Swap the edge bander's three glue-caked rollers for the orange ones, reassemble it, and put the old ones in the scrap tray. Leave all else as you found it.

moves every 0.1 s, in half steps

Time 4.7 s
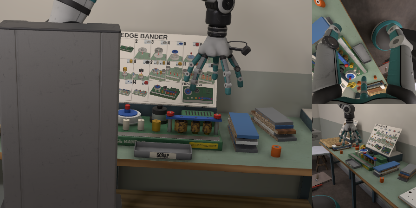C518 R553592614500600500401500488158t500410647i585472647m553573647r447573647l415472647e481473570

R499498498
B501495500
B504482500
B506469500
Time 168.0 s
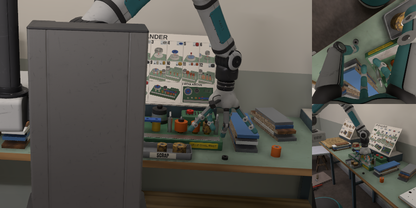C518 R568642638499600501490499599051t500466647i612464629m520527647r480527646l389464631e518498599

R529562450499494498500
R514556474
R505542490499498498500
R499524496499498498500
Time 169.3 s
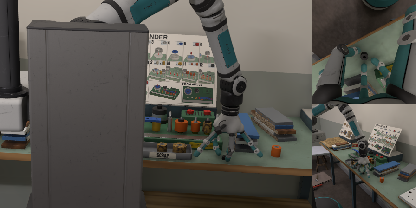C518 R572661633500600500487500599037t500474647i613464629m516521647r484522647l388464630e527512601

Rt500511500m492490500r507490500
Rt500503499m498498499r501498499
Rt500507497i497501503m496494497r504495497l501500501
Rt500511494i494502505m494492495r506492495l504501504
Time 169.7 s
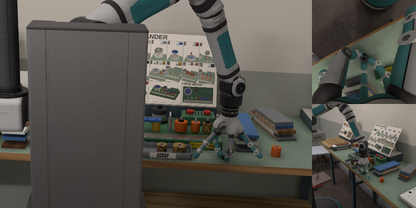C518 R572661633500600500487500599020t500482646i612464629m510514646r489515646l388464630e528512601

Rt500513494m493491495r507491495l507502506
R499496498t500511495i494502505l507503506
R499494498i494502505l506502505
R499490498i494502505l506502505
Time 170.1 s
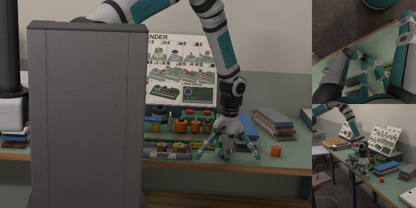C518 R572661633500600500487500599017t500484646i606466635m510513646r490515646l395466636e528512601

R496482501t500508495i494502504m495494496r505493496l506502504
R485460517502502499500t500507496i494502504m496495497r504494497l504501502
R472438537500506500500i493502504l502501501
R457426562500508500500i493502504l504501502
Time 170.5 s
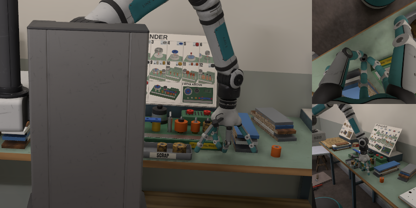C518 R569653637500600500489500599017t500484646i598468640m510513646r489515646l401468640e523506602

R443422581500508500500i493502504l506502504
R435422590500510500500i494502503m495495496
R436426592501510502500t500509496m494494496r505493496l504502502
R441440584501508502500t500510495i497501501m494493495r506492495l501500500
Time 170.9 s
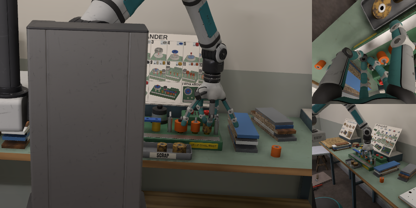C518 R555636657500600500496500600017t500484646i591471644m509513646r489515646l407470644e510497606

R449458572501506502500
R464490547501506502500t500510494r507491494l502501501
R482514524t500508495m495494496r506493495l503501501
R493518507t500507496m496495497r505494496
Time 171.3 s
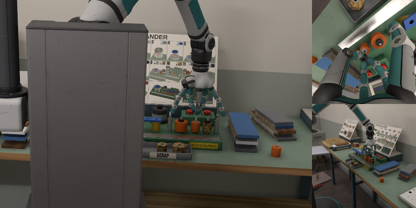C518 R547633668500600500500500600017t500484646i589471645m509513646r489515646l408470644e505497611

R498508501l503501501
R499502498m495496498r504494497
hold
hold
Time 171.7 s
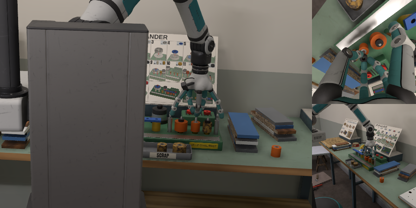C518 R547635669500600500500500600018t500484646i589471645m509513646r489515646l411471645e505498611

hold
R498504497
R497508495
R498512497
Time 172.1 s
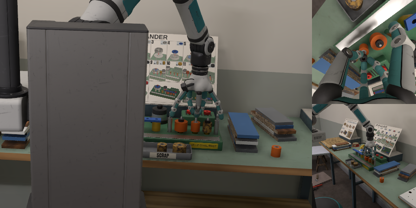C518 R547636668500600500500500600018t500484646i589471645m509513647r489515646l411471645e505499612

R498514497
R499510498
hold
hold
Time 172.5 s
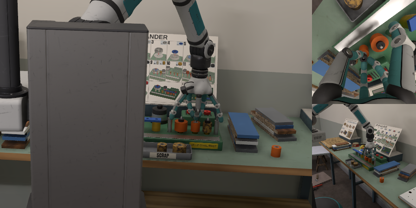C518 R547638668500600500500500600018t500484646i589471645m509513647r489515646l411471645e506500613

Rt500506497m496495496r506494496
R498498497499502498500
R498508497
R497516499500500500500
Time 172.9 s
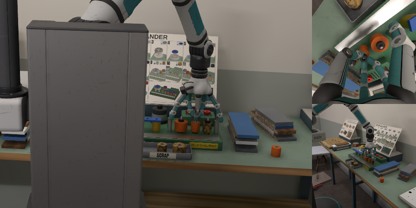C518 R547639668500600500501500600017t500484646i589471645m509513646r490515646l411471645e506501613

R499514498
R499508498
hold
hold
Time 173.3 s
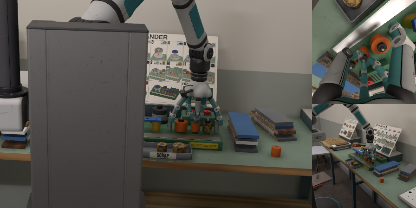C518 R547641668500600500501500600017t500484646i589471645m509513646r490515646l411471645e507502614

Rt500505497m496497498r503495497
Rt500502499m499499499r501498499
Rt500499500m500501500r500501500
Rm501501500r500501500
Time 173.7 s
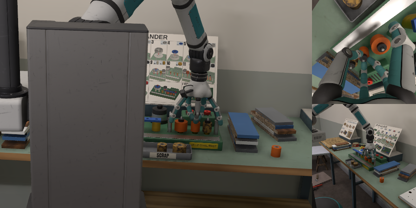C518 R547641668500600500501500600019t500482646i589471645m510513646r489515646l411471645e507502614

Rt500499500r499501500
R499496498m501501500r499501500
R499492498t500497500m502503500r498503500
R499488498
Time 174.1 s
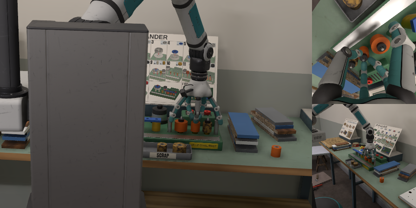C518 R547641668500600500501500600023t500480646i589471645m511515646r488517646l411471645e507502614

R499480498t500497500i506498497m502503500l494498497
R501472497i512496493l487496493
R508466497i513496492m501502501r500500501l487496492
R519466497t500499500i513496492l487496492
